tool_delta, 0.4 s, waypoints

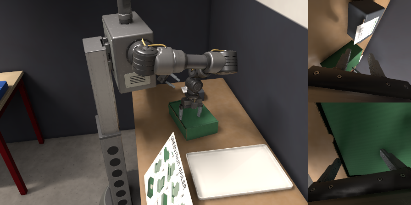R 155 952 1288, -9 100 -3, 94 10 31, 105. L 98 924 1632, 77 51 -39, 58 -81 9, 46. Base. Camera 1835, -3 55 84, 100 5 0

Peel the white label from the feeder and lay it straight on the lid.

R488506460490500502499 L521489535500499501475 B500500500
